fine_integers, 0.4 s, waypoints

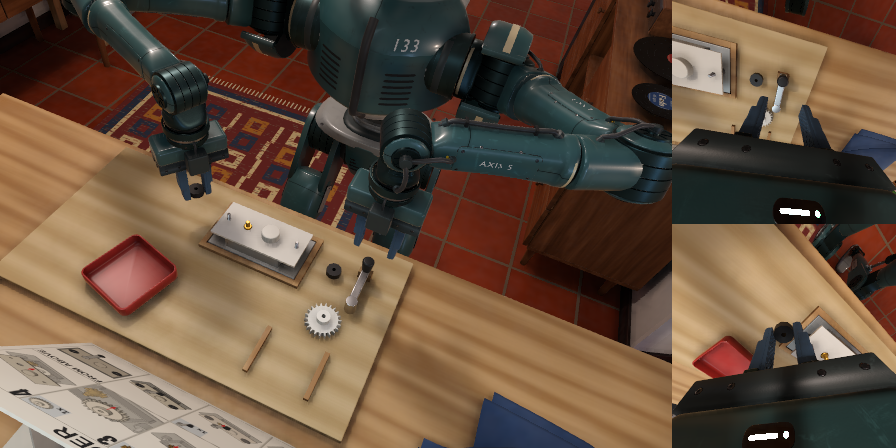R 396 -186 85, 0 0 -100, -79 61 0, 26. L 396 141 132, 0 0 -100, -1 100 0, 45. Base. Camera 875 207 737, -62 -17 -77, -39 91 11
39649,-18633,8497,13858,-28188,-31,2565,39630,14056,13221,-125,31384,-23,4466,0,0,0

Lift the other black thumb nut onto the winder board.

39429,-20534,5018,13867,-28231,1,0,39616,14049,13237,-126,31385,-14,4466,-39,4,-1
